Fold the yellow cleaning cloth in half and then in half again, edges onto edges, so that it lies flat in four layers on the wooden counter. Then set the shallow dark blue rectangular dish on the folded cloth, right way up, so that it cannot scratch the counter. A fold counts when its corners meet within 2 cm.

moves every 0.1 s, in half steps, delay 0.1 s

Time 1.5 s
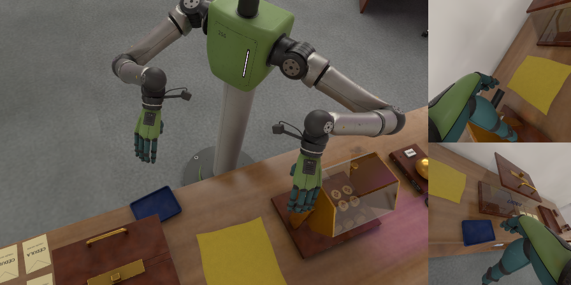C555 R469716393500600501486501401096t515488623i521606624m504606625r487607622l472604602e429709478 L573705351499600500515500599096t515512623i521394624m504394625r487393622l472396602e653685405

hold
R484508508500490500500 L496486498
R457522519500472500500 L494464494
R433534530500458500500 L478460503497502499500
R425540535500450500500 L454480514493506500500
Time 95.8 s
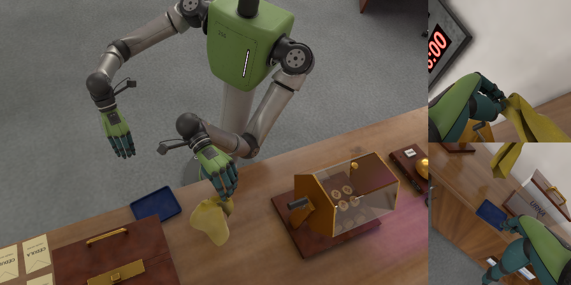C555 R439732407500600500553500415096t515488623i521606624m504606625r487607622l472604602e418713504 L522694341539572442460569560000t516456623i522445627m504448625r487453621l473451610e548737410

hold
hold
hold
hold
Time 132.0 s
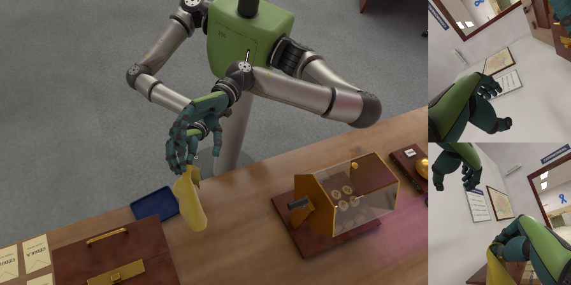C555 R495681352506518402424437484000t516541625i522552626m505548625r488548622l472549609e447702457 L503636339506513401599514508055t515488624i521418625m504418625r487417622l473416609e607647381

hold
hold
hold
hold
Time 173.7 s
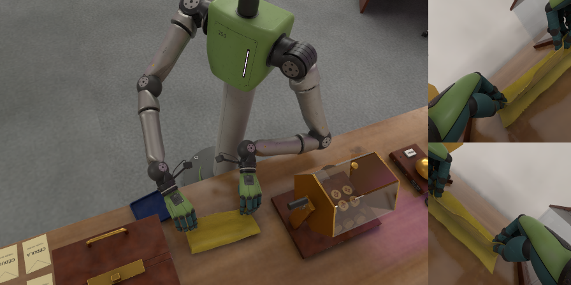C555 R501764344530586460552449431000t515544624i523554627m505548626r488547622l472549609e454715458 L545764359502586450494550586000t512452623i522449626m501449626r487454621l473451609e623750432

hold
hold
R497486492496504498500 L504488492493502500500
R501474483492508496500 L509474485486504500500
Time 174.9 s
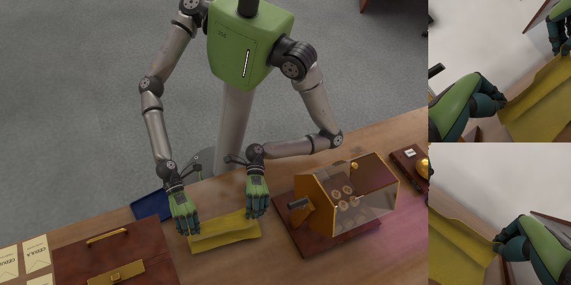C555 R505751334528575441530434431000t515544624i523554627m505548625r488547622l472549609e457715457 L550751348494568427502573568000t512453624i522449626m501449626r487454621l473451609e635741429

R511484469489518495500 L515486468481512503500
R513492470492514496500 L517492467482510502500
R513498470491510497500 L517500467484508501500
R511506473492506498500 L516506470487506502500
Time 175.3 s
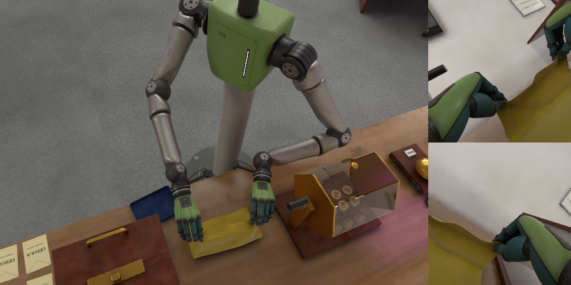C555 R508748326524570432520428433000t516543624i523554627m505547625r488548622l472549609e467720455 L552749341488558419506581558000t512453624i522449626m501449626r487454621l473451609e639737428

R507512486496504498500 L511504481492504503500
R501504497 L504502495
R492506510501496502500e479496504 L497506509504496499500
R490512518502490503500e464494507 L492512520509492499500
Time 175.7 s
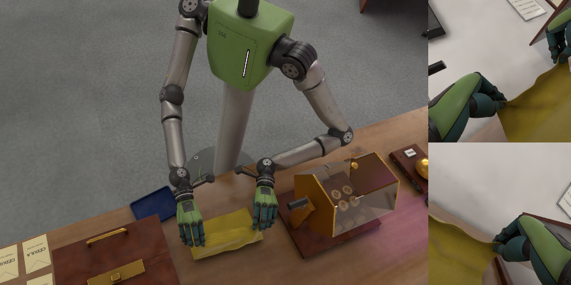C555 R508750325524569432520427434000t516543624i523554627m505547625r488547622l472549609e473724455 L553750340487557418505582556000t512453624i522449626m501449626r487454621l473451609e640737428

R487518523504488502500 L489516524511492498500
R489518524504488502500 L489518524512492497500
R488518522504488502500e472498509 L491520523513492498500e483516504
R488520522505488504500e471494507 L493520522511492498500e484514505
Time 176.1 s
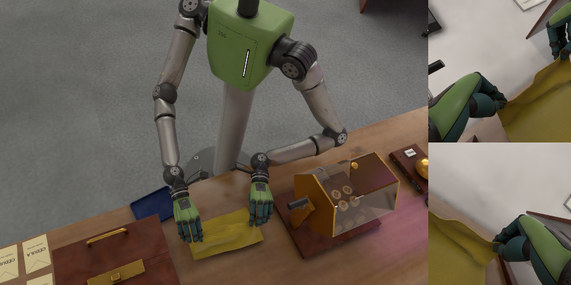C555 R506754330529571436527430434000t516543624i523554627m505547625r488547622l472549609e467724457 L551754345493564423503577564000t512453623i522449626m501449626r487454621l473451609e636741430

R487520520503488505500e476494507 L493520522511492498500e482518509
R487522520502488503500 L491522523511492498500e481518510
R487522520504488502500 L492522520511492498500
R486524519507488503500 L493522519508494497500
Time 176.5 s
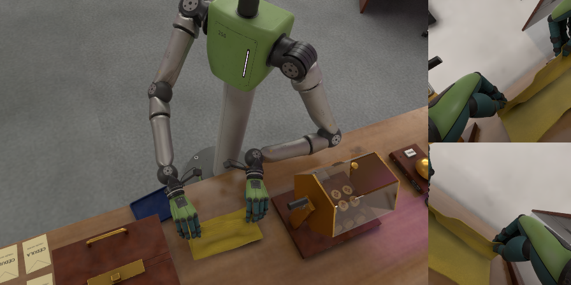C555 R504759335532573440534432435000t515543624i523554627m505547625r488547622l472549609e463724459 L549759350498570428500572570000t512453623i522449626m501449626r487454621l473451609e632745432

R486524519505490504500 L494524520508494497500
R488524518504492502500 L495526518509494499500
R489524517504492502500 L495526518509494499500
R488524515504492502500e491494501 L495524515508496497500
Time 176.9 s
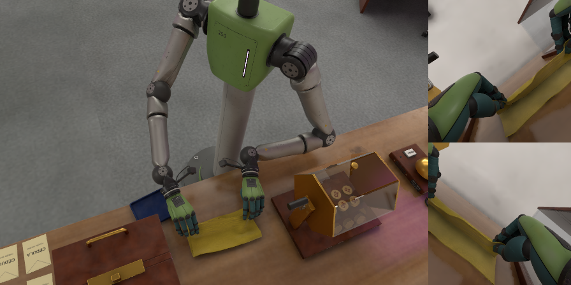C555 R503764339535576445540435436000t515544624i523554627m505548625r488547622l472549609e462725460 L548764354501574433497567574000t512452623i522449626m501449626r487454621l473451609e628749435

R492514510 L498516508505498497500
R492504503 L502506503502498499500
R496500501
hold
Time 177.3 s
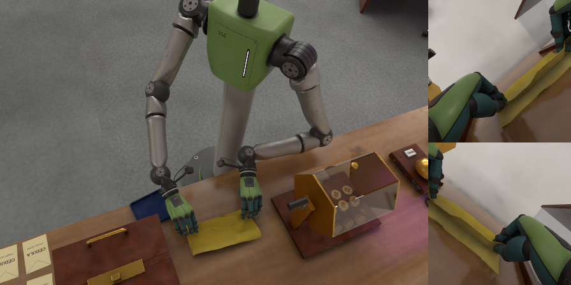C555 R502766341535576446542436436000t515544624i523554627m505548625r488547622l472549609e461724460 L547766355502575434497566575000t512452623i522449626m501449626r487454621l473451609e627749436

hold
R496498498i495471485 L503498498t509461476i496526487r500499501
R498496497t504529484i497480491m500495496r499505500l499505500 L504496495t507474485i498517492m503507495r500494501l499495501
R499494496t501503496i498499498m499511500r500511500l499513501 L503496493t504500497i499498498m503493498r499485501l498489501
R498494494t500484500i499513499m500515500r499522502l500519500 L503496493t503520501i500485500m502485500r500484500l499483500
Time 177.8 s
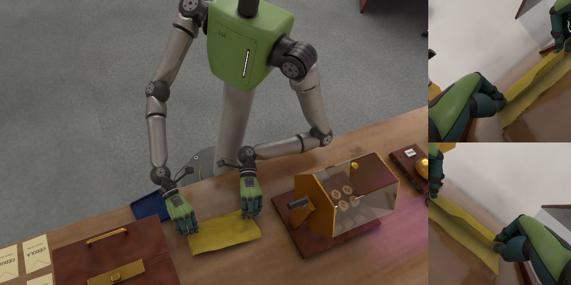C555 R503766340535577446542436436000t516544623i521557627m504550625r487552622l471554610e461724460 L547766354503575434497566575000t512452622i520446626m502447625r487447622l472446610e627749435

R497496495t499479501i500512498m500519501r500516500 L503496493t503525502i501484499m501484501r501489499l501485499
R502496496t499480501i500512498m500514500l501507499 L501496494t502527503i500486499m501486501r501491499
R505496497t500492501i500505500m500506500l501505500 L499494496t500510501i500495500m501495500r500494500l501495499
R505494497t500499500i500501500 L501494494t500501500m501500500
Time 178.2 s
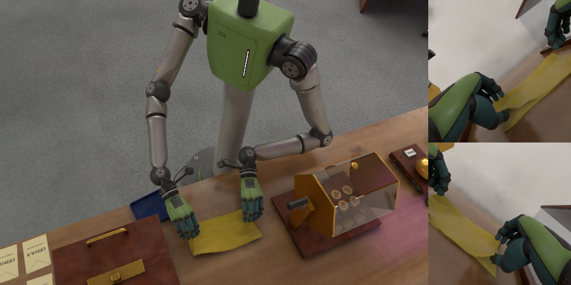C555 R503765339535577446542436436031t515524624i521570625m504569625r487568622l472569609e462723459 L548765353503575434497566575033t515478625i521430625m504430626r488432621l473431609e627749434

R505496497i500499500l500502500 L501496494t500497500i500502500
R504496495i500499500 L499496496m500501500
hold
R498498501
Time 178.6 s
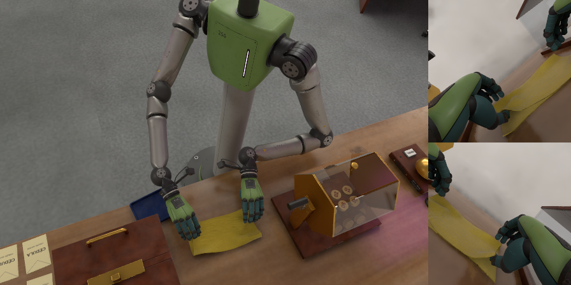C555 R503764338535577446542436436029t515525624i521569625m504569625r487568622l472571609e463722458 L548764352503575434497566575029t515475625i521431625m504431626r487431622l473429609e626749434

R496498512 L495498511
R491498523 L490498521
R489498527 L489498527
R489496527 L487496528e494506506
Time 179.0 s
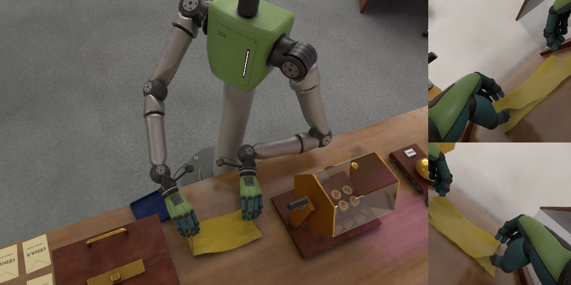C555 R502764342535577446542436436029t515525624i521569625m504569625r487568622l472571609e457723462 L546764356503575434497566575029t515475625i521431625m504432626r487431622l473429609e625750436

R487492528 L488492529
R485488529 L487488530
R485482532 L485484532
R487474530500498500500 L485476532
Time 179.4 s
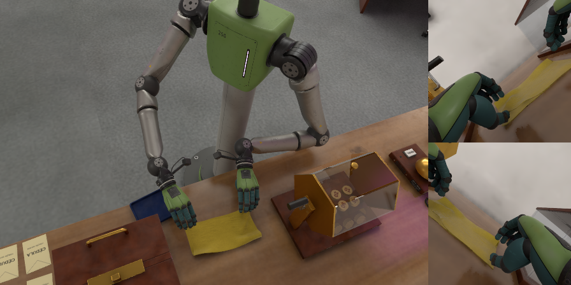C555 R499761349535577446542436436029t515525624i521569625m504569625r487568622l472571609e448723468 L543761363503575434497566575029t515475625i521431625m504432626r487431622l473429609e624752438

R487464528 L487466528
R491456523 L489458524
R494454516 L492454517e486504490
R495456511 L493456512
